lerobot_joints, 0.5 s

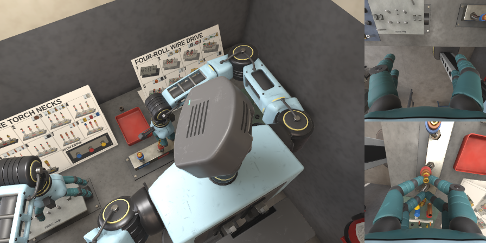R joints 86 16 -99 108 -96 82 -95, 356 16 159, 0 -1 -100, 99 14 0, 4, tips 18 -8 130, 19 12 131, -19 5 130, -19 -5 130. L joints 63 125 -43 142 -62 92 -66, 245 374 333, 0 0 -100, 0 -100 0, 112, tips 19 66 131, 19 -66 131, -19 -66 131, -19 66 131. Torso joints 784. Base. Camera -88 165 1079, 45 -23 -86, -49 -87 -2
{"right_j1.pos": 86.4, "right_j2.pos": 16.1, "right_j3.pos": -98.8, "right_j4.pos": 108.0, "right_j5.pos": -96.4, "right_j6.pos": 82.3, "right_j7.pos": -95.3, "right_grip.pos": 4, "right_thumb_x.pos": 17.9, "right_thumb_y.pos": -8.5, "right_thumb_z.pos": 130.4, "right_index_x.pos": 18.6, "right_index_y.pos": 12.2, "right_index_z.pos": 131.0, "right_middle_x.pos": -18.6, "right_middle_y.pos": 5.4, "right_middle_z.pos": 129.7, "right_ring_x.pos": -18.6, "right_ring_y.pos": -4.9, "right_ring_z.pos": 129.8, "left_j1.pos": 62.8, "left_j2.pos": 124.7, "left_j3.pos": -43.5, "left_j4.pos": 141.8, "left_j5.pos": -62.2, "left_j6.pos": 92.0, "left_j7.pos": -66.2, "left_grip.pos": 100, "left_thumb_x.pos": 18.6, "left_thumb_y.pos": 66.1, "left_thumb_z.pos": 131.0, "left_index_x.pos": 18.6, "left_index_y.pos": -66.1, "left_index_z.pos": 131.0, "left_middle_x.pos": -18.6, "left_middle_y.pos": -66.1, "left_middle_z.pos": 131.0, "left_ring_x.pos": -18.6, "left_ring_y.pos": 66.1, "left_ring_z.pos": 131.0, "t1.pos": 783.6, "forward.pos": 0.0, "left.pos": 0.0, "turn_left.pos": 0.0}

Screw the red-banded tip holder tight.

{"right_j1.pos": 85.3, "right_j2.pos": 16.2, "right_j3.pos": -97.9, "right_j4.pos": 109.3, "right_j5.pos": -97.4, "right_j6.pos": 82.9, "right_j7.pos": -68.9, "right_grip.pos": 0, "right_thumb_x.pos": 18.7, "right_thumb_y.pos": 3.8, "right_thumb_z.pos": 125.5, "right_index_x.pos": 18.1, "right_index_y.pos": -6.3, "right_index_z.pos": 122.1, "right_middle_x.pos": -18.6, "right_middle_y.pos": -9.0, "right_middle_z.pos": 121.8, "right_ring_x.pos": -18.6, "right_ring_y.pos": 9.5, "right_ring_z.pos": 121.9, "left_j1.pos": 62.8, "left_j2.pos": 124.8, "left_j3.pos": -43.7, "left_j4.pos": 141.6, "left_j5.pos": -62.3, "left_j6.pos": 91.9, "left_j7.pos": -66.4, "left_grip.pos": 100, "left_thumb_x.pos": 18.6, "left_thumb_y.pos": 66.1, "left_thumb_z.pos": 131.0, "left_index_x.pos": 18.6, "left_index_y.pos": -66.1, "left_index_z.pos": 131.0, "left_middle_x.pos": -18.6, "left_middle_y.pos": -66.1, "left_middle_z.pos": 131.0, "left_ring_x.pos": -18.6, "left_ring_y.pos": 66.1, "left_ring_z.pos": 131.0, "t1.pos": 783.6, "forward.pos": -0.1, "left.pos": 0.0, "turn_left.pos": 0.0}
